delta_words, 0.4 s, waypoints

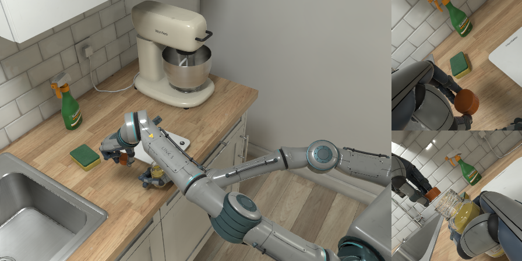R -167 900 783, -87 10 -48, -49 -9 87, 0, tips 19 51 113, 23 58 122, 5 42 116, -12 48 117, -26 69 108. L -230 824 803, 0 100 0, 84 -1 -54, 28, tips 16 -20 122, 24 -67 123, 6 -59 122, -8 -29 65, -17 -31 58. Camera 945, 0 66 75, 100 0 0

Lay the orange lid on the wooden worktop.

R down 4 near 2 tipnear 1t503520488i496475490m500500500r500500501l504500500 L left 7 down 51 away 1 cw 28 close 19t503468489i498521494m499511494r500500499l501500501
